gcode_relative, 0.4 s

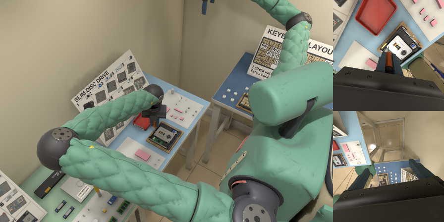R 543 -718 1226, 0 0 -100, 0 -100 0, 110. L 562 -147 908, 0 0 -100, -92 -39 0, 15. Camera 174 535 1978, 27 -57 -78, -90 -44 0

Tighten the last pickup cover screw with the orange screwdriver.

T1 G91 G1 X-0.5 Y0.0 Z0.2
T2 G91 G1 X4.9 Y-32.9 Z21.5 A0.2 B-0.1 C8.6 S8.9
